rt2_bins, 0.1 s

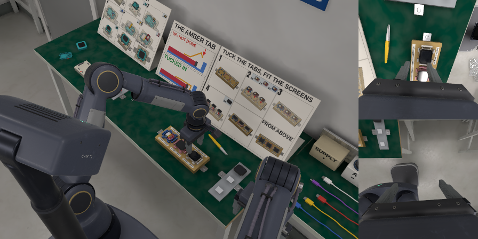R 301 -255 284, 0 0 -100, 0 -100 0, 110. L 512 110 58, 0 0 -100, -100 7 0, 46. Camera -81 -337 1085, 48 43 -76, 66 -75 0

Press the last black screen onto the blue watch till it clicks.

0 128 128 128 128 128 128 0 133 110 127 128 128 128 148
